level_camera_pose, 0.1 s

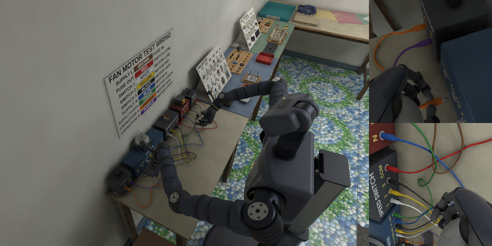R 78 1020 1045, -83 8 -55, 4 100 8, 11, tips 17 29 106, 17 65 108, 7 44 74, -10 41 66, -21 38 59. L -186 1125 768, -19 85 50, 38 -40 83, 0, tips 18 -35 106, 20 -56 108, 6 -45 63, -10 -43 56, -22 -42 51. Camera 1166, 1 70 71, 100 -1 0
R520755511417508445504600508011t500500500i500500500m500500500r500500500l500500500 L454781442481585550538460583000t500500500i500500500m500500500r500500500l500500500

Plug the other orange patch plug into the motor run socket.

Rm499500500 L453781442481585550538460583000t501494498i501506497
